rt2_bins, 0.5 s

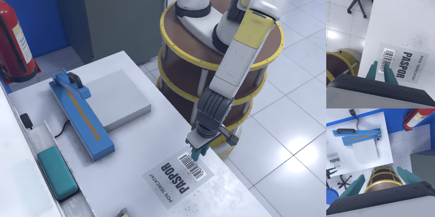R 510 -49 449, 0 0 -100, 0 -100 0, 110. L 509 453 53, 0 0 -100, 100 4 0, 24. Camera 910 729 856, -40 -48 -78, -82 57 7

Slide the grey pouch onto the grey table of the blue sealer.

0 128 128 128 128 128 128 0 127 128 121 128 128 128 200
